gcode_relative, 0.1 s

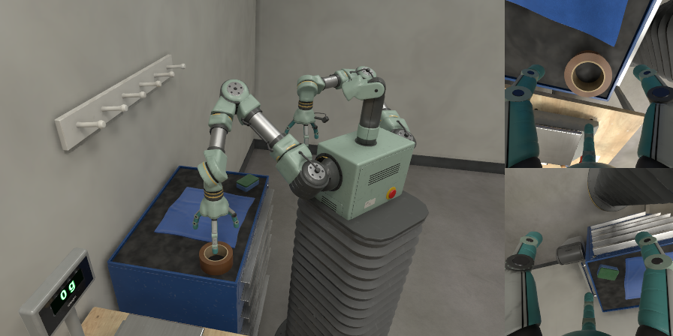R 399 -71 243, 0 0 -100, 0 100 0, 142, tips 0 -82 147, 71 41 147, -71 41 147. L 189 472 132, 0 0 -100, 0 -100 0, 142, tips 0 79 146, 68 -39 147, -68 -39 147. Camera -624 886 918, 71 -49 -51, -56 -83 1

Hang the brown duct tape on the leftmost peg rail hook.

T2 G91 G1 X-0.1 Y-0.2 Z-5.7
